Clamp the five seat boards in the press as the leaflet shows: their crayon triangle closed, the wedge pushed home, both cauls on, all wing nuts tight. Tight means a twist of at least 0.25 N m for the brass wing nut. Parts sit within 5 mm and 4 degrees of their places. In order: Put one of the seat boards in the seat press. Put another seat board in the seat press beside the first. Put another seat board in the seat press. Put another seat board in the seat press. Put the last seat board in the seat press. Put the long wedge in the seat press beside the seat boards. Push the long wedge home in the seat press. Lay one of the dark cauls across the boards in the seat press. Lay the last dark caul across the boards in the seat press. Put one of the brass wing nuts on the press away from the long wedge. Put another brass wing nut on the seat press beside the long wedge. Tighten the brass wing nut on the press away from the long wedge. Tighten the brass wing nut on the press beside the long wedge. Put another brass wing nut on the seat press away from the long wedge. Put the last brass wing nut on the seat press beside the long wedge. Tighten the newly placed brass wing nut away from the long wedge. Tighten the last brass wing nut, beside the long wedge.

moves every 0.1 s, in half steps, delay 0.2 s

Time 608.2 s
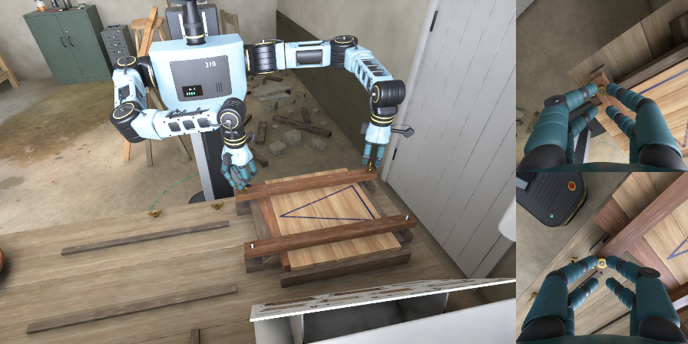C539 R478639414500600500589500455010t518487631i519513631m481513631r481487631e405593430 L582638433500600500473500404010t519513631i519487631m481487631r481513631e568577509

R496498501500370500500 L498498501500372500500
R498498501500372500500 L498498501500370500500
R500498500500378500500e504486499 L498498501500378500500
R499498502500416500500 L498498501500414500500
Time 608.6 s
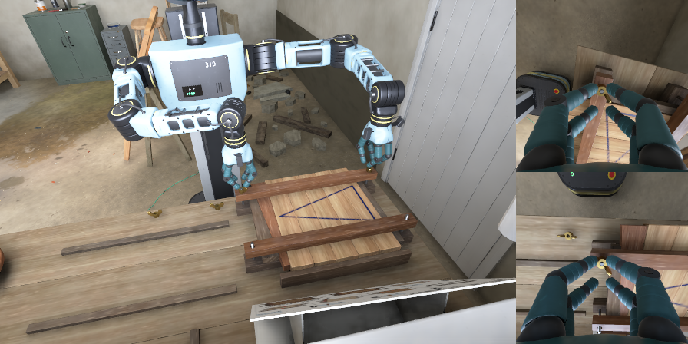C539 R478638413500600500594500533010t518487631i519513631m481513631r481487631e404592429 L582639433500600500550500413010t519513631i519487631m481487631r481513631e567576509

R499498502500458500500
hold
hold
R496500501500500500500
